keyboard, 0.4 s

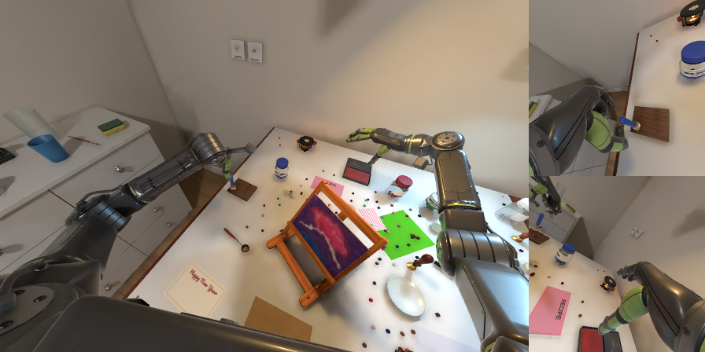R 355 426 505, -35 87 35, -63 -50 59, 96, tips 15 -12 123, 21 106 124, 4 106 125, -13 107 122, -28 104 102. L -129 475 449, 2 100 1, 12 1 -99, 22, tips 17 -21 106, 17 -72 108, 7 -44 74, -10 -40 66, -22 -39 59. Base. Head 10 48. Camera 593, 0 74 67, 100 0 0

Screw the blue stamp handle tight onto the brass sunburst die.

L> r2 q1 j1
